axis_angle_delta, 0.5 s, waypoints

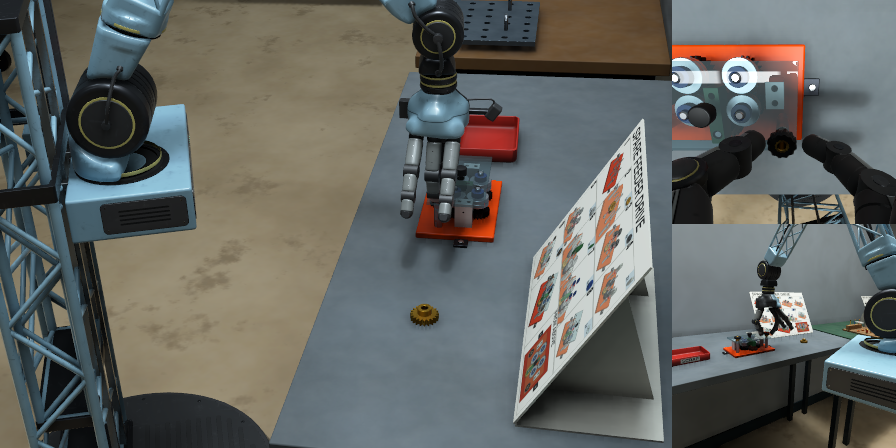R 589 -109 96, 1 0 -100, -40 -92 0, 35, tips 0 -31 176, 30 122 160, 0 28 178, -30 124 157. Camera 207 -1664 949, 11 86 -50, 99 -15 -5

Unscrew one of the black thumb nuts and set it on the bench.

position: -0.1 0.1 0.0; rotation: 0.00 0.00 -1.00 53.9; gripper: 3.6; thumb: 0.0 0.0 0.0; index: 0.0 0.3 -0.3; middle: 0.0 0.0 0.0; ring: 0.0 0.0 0.1
